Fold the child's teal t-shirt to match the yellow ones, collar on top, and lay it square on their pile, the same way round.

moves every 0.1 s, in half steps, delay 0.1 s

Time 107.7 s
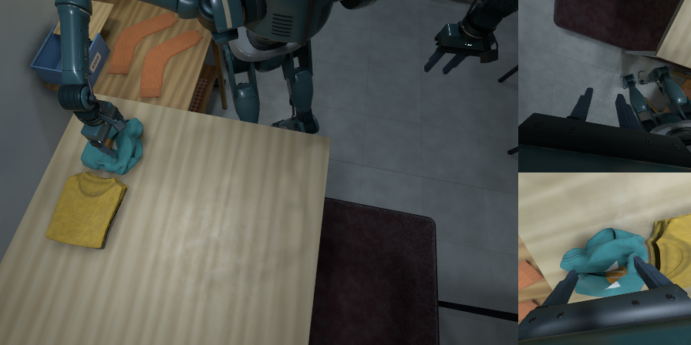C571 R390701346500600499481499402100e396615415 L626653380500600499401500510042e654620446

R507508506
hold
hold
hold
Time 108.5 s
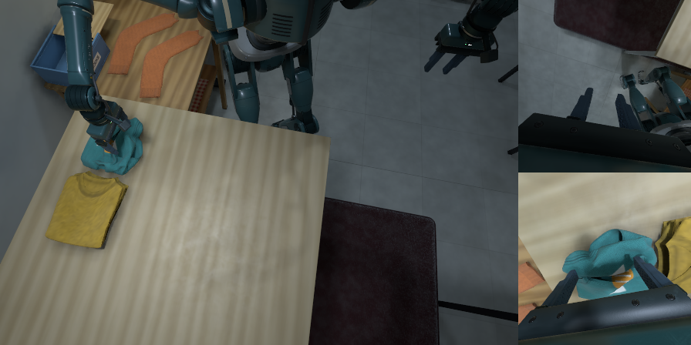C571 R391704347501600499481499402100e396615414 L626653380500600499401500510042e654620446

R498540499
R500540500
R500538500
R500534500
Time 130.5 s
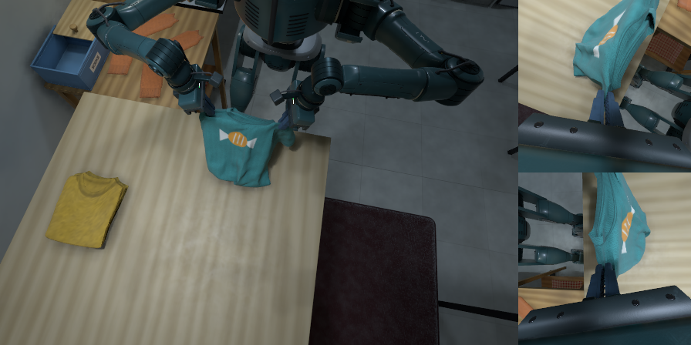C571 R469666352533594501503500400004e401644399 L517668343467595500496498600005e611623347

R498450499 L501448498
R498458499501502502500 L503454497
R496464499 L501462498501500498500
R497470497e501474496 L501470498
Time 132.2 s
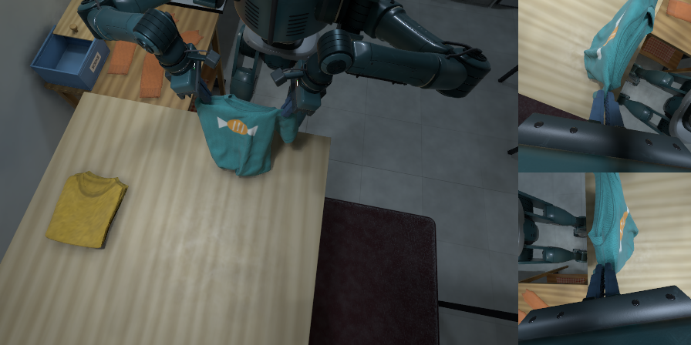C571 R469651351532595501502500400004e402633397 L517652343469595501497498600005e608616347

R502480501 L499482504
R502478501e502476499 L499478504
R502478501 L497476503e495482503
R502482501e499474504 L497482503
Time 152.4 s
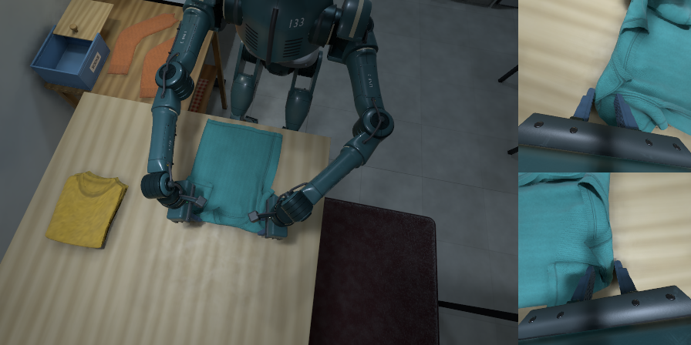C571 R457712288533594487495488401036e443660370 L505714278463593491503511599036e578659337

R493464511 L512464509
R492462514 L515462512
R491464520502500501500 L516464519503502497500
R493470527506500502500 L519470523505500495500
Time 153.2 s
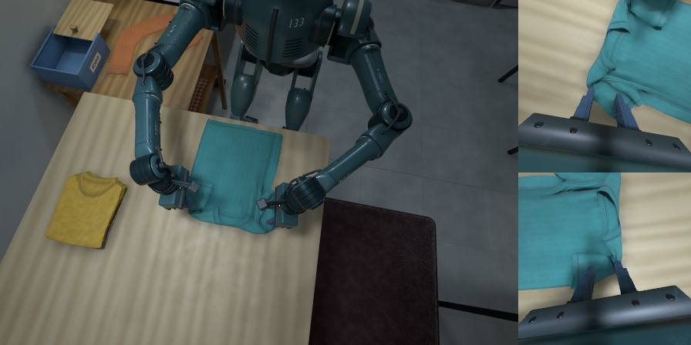C571 R455700296532594491495492400036e428656376 L511701286466594495504507600036e588652338

R501486558506500500500 L523486554507500496500
R501492558508500500500 L521488553507500498500
R502494554 L518492548507500498500
R503496544504500501500 L514496541505500497500
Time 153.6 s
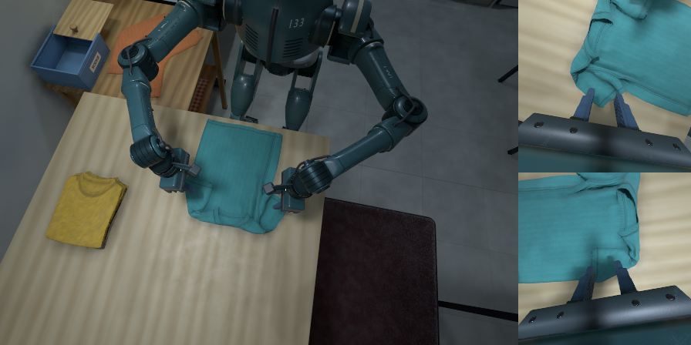C571 R455696308531595495495496400036e417657382 L516698297468595499504502600036e596649340

R504500532504500501500 L511498530
R503500519 L508500519502500499500
R501500511502500499500
R499500504 L499500502
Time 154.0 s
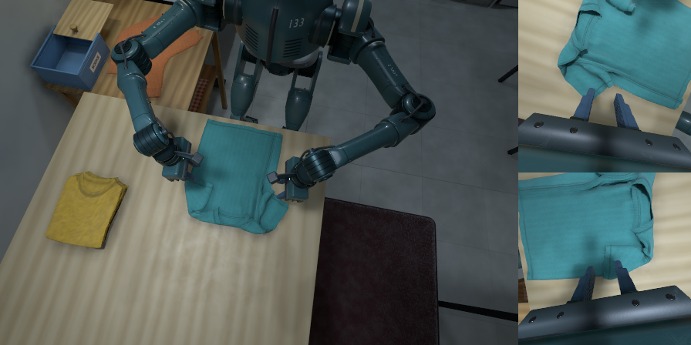C571 R456696315531595497494498400036e412658386 L519697304469595501504500600036e600649342

hold
hold
hold
hold
R501500498500498500540 L499500502
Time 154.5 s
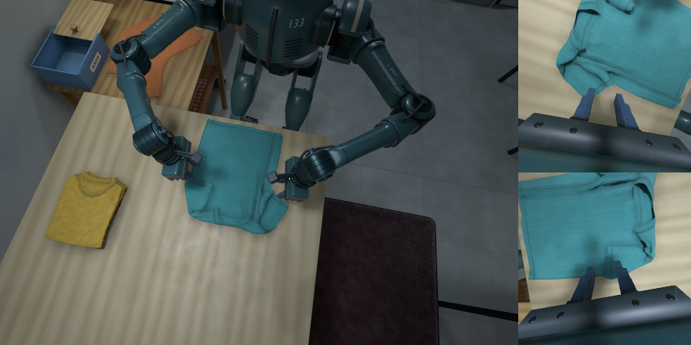C571 R455696316531595497494499400036e412658387 L519697304470595502504499600036e600649342

R503500497499494502540 L500500506
R507502496498490501540 L502500509
R512504495497486503540 L505500514499502502500
R515506491497482503540 L504500518
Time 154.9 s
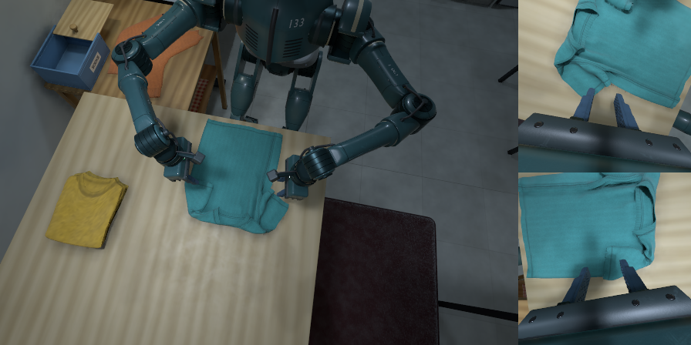C571 R456696315531595498499498400059e413658386 L519697305469595502504499600036e601649342

R517504490497476505540 L504500524500502500500
R520506489497472505538 L505500528500502500500
R522508487497468505500 L506500533
R522512487496466507500 L505502536502504501500
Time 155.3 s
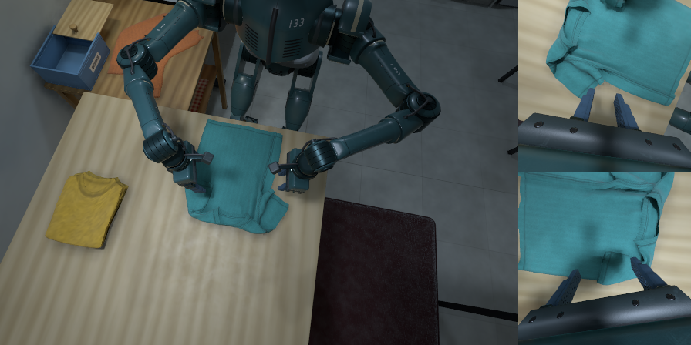C571 R460697313528596501518496402095e417657382 L520697311469595502505500600036e604649343

R522512487494466507500 L504502538502504501500
R522512487494466507500 L506502539
R522512485494466507500 L506502541499504502500e520494511
R522512485494466507500 L506502541
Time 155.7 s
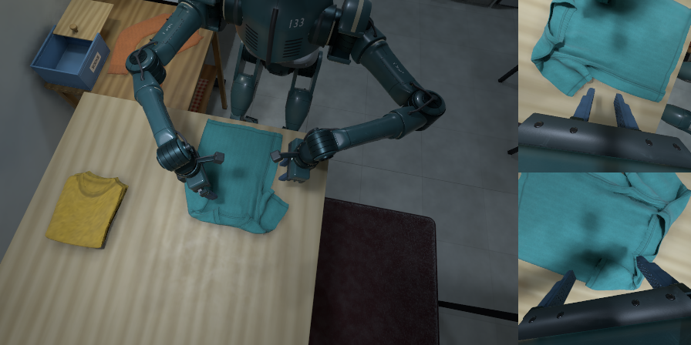C571 R465700310522597504542494410110e424657378 L521697319469595503507499600036e608649345

R522512487496466507500 L504500540500504500500
R522512487496466507500 L504500538502504501500
R522514487494466507500 L504504538
R522516487494468507500 L504504538499504502500
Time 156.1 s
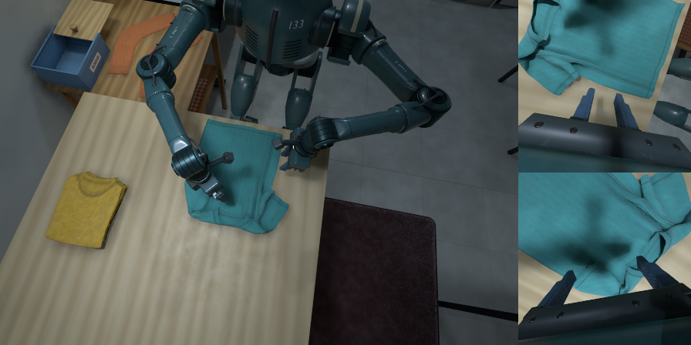C571 R470703308516599505564494423110e431657374 L522698327468595504510499599036e611649347

R524516488495468505500 L502504538
R526516486497468505500 L500506539
R526518486496470507500 L500508539502502501500
R528520487494470507500 L500510539502504501500
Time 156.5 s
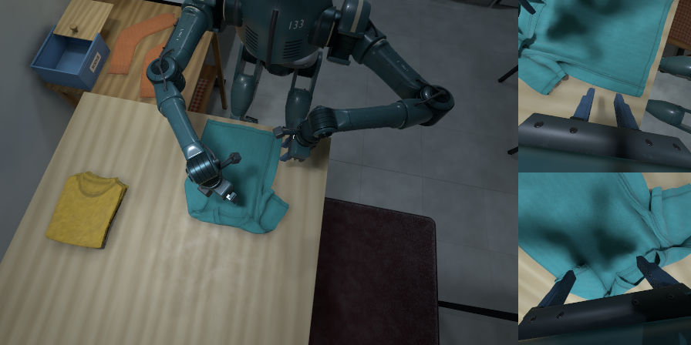C571 R476706305511599505580494441110e438657372 L522699335467594504512500599036e614649349

R528522489495470505500 L498510539
R526522488495470505500 L498512541500504500500
R524522488495470505500 L498512541
R520522487496470507500 L496512538501504502500
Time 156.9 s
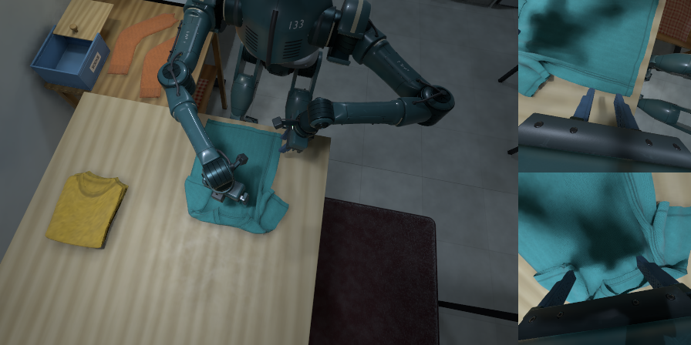C571 R481710303506600503591496460110e445658370 L522701344467594505515500599036e615650349

R516522488496470507500 L494512538
R509520488495474505500 L495512536
R503518488495482503500 L493512533500502500500
R499516489495490503500 L495512528e495496497
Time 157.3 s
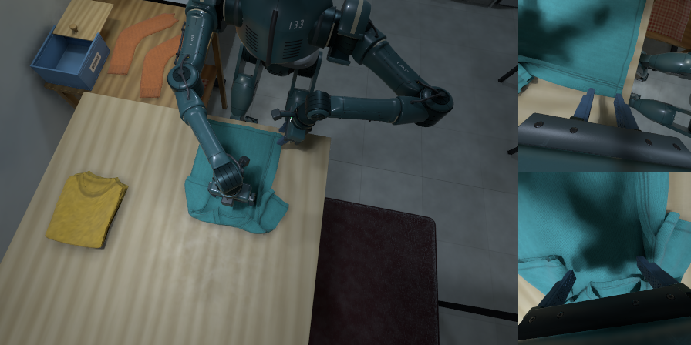C571 R484715300501600500598499480110e452660369 L520704352466594506516500599036e615652349

R499512489 L496510524500502500500
R499510489496500501500 L495508519499502502500
R498508491 L496508515
R500504494 L499504510
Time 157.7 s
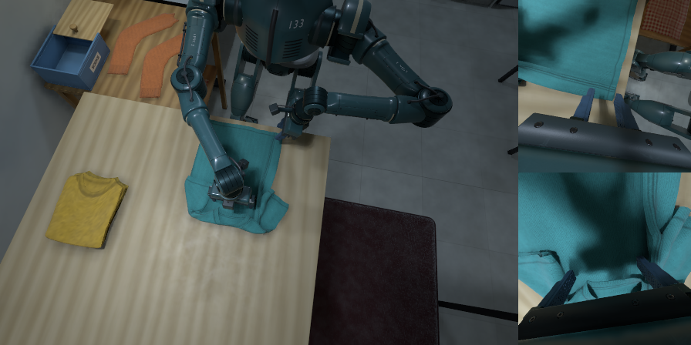C571 R484718298500600498598499482110e453660368 L519706356466594506518500598036e614651349

R499502496 L498502506
hold
hold
hold
R501500498498500499500
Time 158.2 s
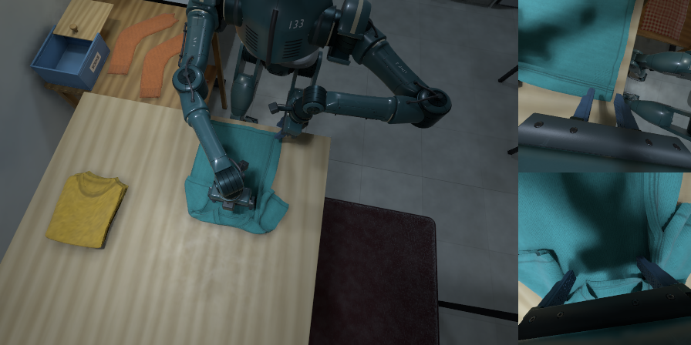C571 R484718297500600498598499482110e454661368 L519706357466594506518500598036e614652348

R500502494496500501500
R497504489496500501500
R498504485496500501500
R497502481494500500500
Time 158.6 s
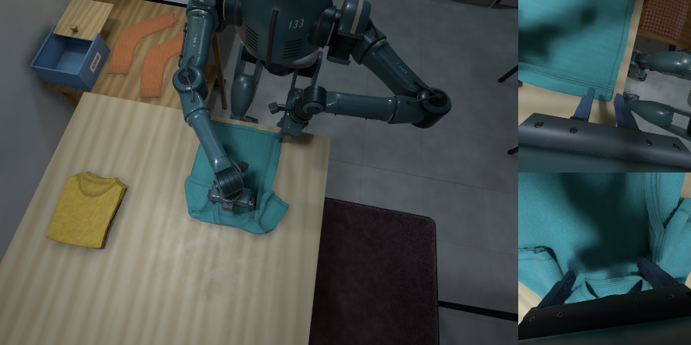C571 R483719296500600495598499482110e454661368 L519706357466594506518500598036e614652348

R495502478491500502500
R496502476489500501500
R496500474489500501500
R494500476489500503500
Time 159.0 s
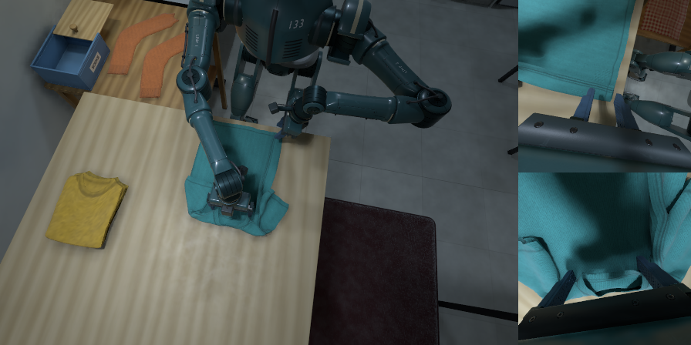C571 R483719291499599489598499482110e457661368 L519706357466594506518500598036e614652348

R496498476489500503500
R496498476489500503500
R496498476489500501500
R494498476489500501500
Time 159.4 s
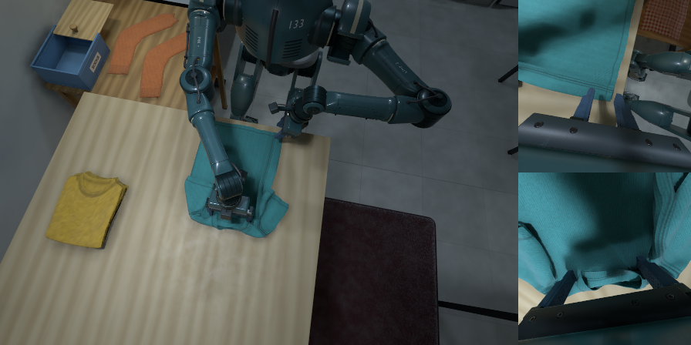C571 R482719286497598481598499482110e459661368 L519706357466594506518500598036e614652348

R494498476489500503500
R496498476487500503500
R498498477487500503500
R496498476487500503500
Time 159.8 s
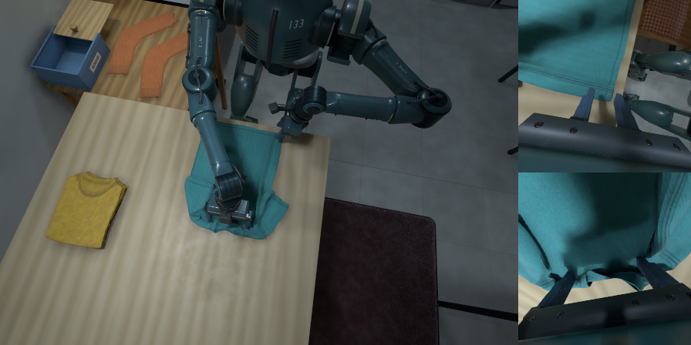C571 R481718281496596473598499482110e461661368 L519706357466594506518500598036e614652348

R498498477487500503500
R496500476487500501500
R495500478487500503500
R493498478487500503500
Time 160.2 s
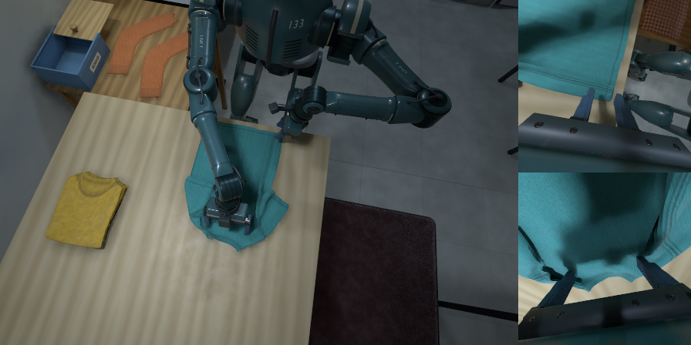C571 R480718276494593464598499482110e461661368 L519706357466594506518500598036e614652348

R494498476487500503500
R494498476485500502500
R496498476485500502500
R494498476485500502500
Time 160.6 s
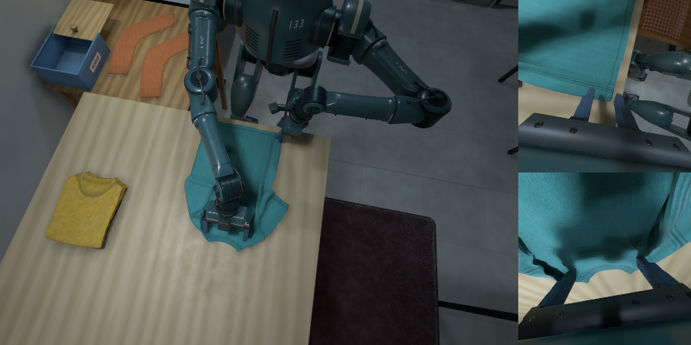C571 R479718272492589455598499482110e462662368 L519706357466594506518500598036e614652348

R496498476482500504500
R496498476482502504500
R494498476482500504500
R497498479484500504500
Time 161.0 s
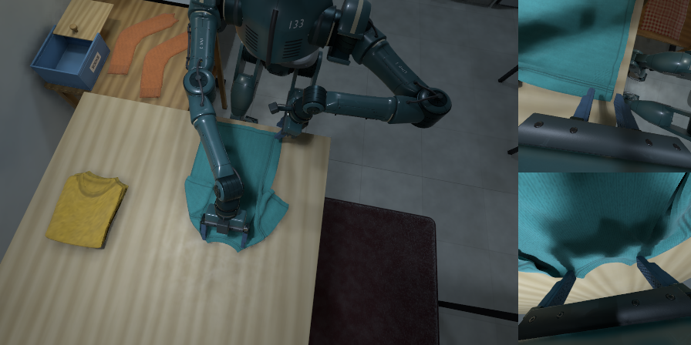C571 R478717267490583445598499481110e461663368 L519706357466594506518500598036e614652348

R496498482487500503500
R497500487489500501500
R498498491494500500500
R499494496
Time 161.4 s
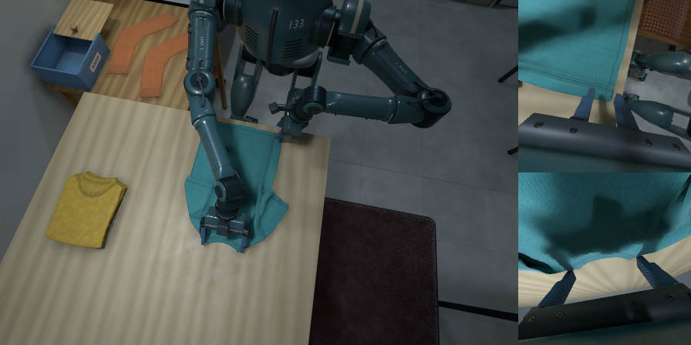C571 R477717263489577438598499482110e460664368 L519706357466594506518500598036e614652348

R502486499
R505476503
R507468506504500499500
R510462509509500498500
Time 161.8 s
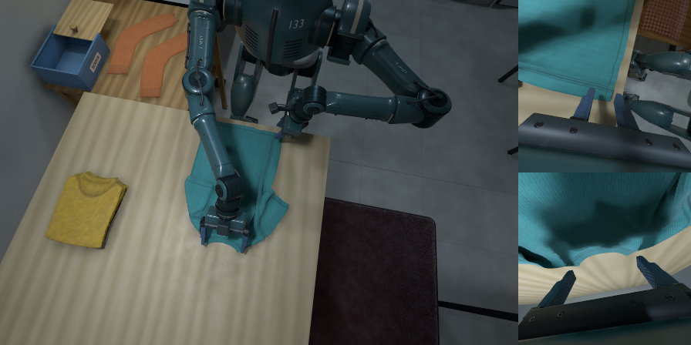C571 R478713263489577438598499482110e460663368 L519706357466594506518500598036e614652348

R515460512511500497500
R519460515513500497500
R520464520513500497500
R521466522513500497500
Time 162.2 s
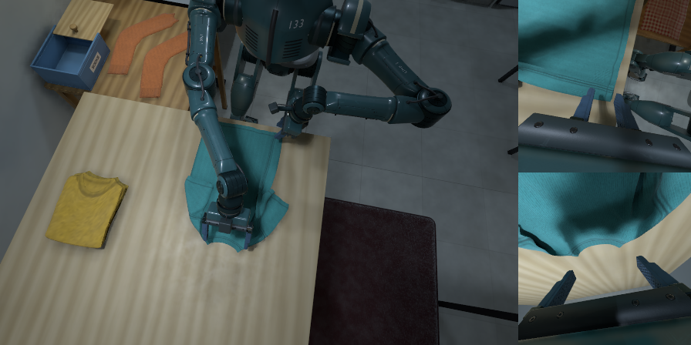C571 R481705266490583444598499482110e461658368 L519706357466594506518500598036e614652348

R517470521513500499500
R516480517509500498500
R512490511504500499500
R505496505
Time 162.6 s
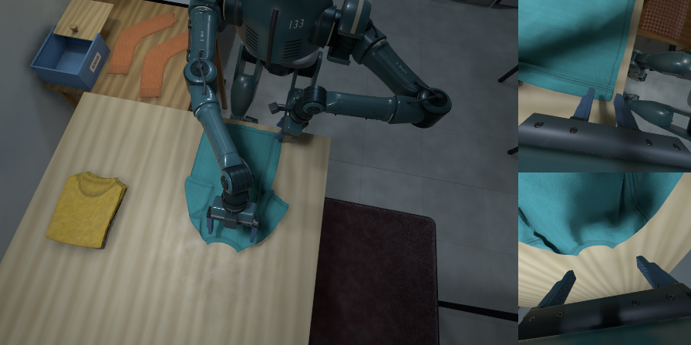C571 R485700270491586450598499482110e463654368 L519706357466594506518500598036e614652348

hold
hold
R500500500
R500500500500500500460
R503500503502498501460
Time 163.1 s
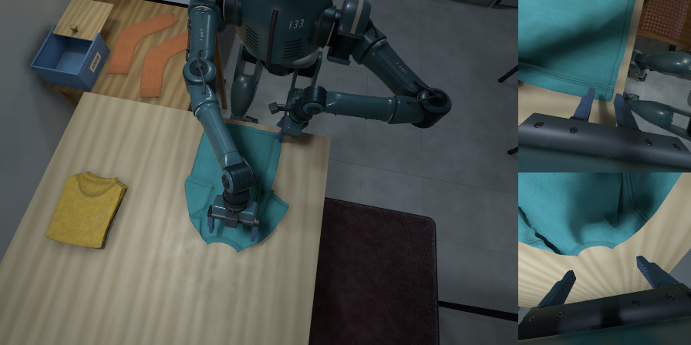C571 R485699270491587451598499482110e463653368 L519706357466594506518500598036e614652348

R509500506502496501460
R518500511504494499460
R525500517506492500460
R535500524508490500460
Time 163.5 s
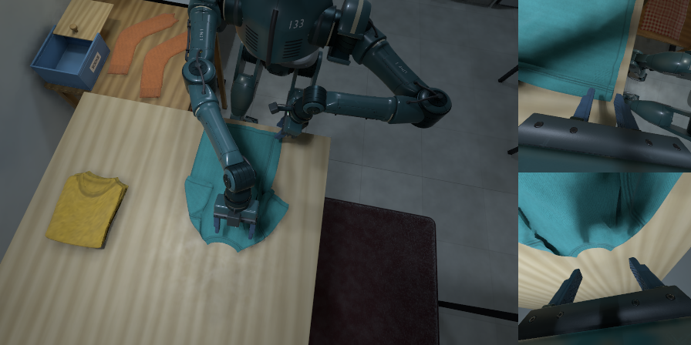C571 R487699272493587452599499484081e462653368 L519706357466594506518500598036e614652348

R542502528508488500464
R548504531510486501500
R550504532510484501500
R547504533510484501500
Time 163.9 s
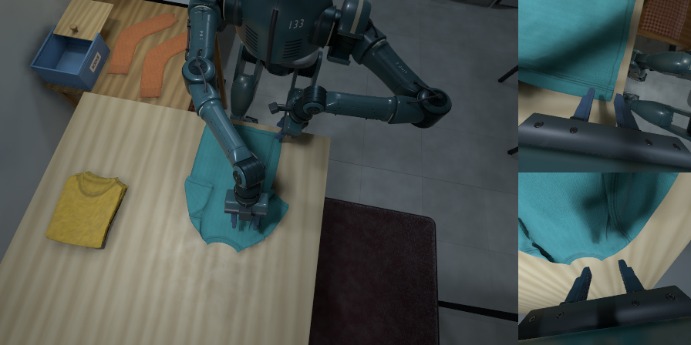C571 R495700277496590457600501493045e463652368 L519706357466594506518500598036e614652348

R547504533511484499500
R545506533511484499500
R545506533510484501500
R545510534512484501500
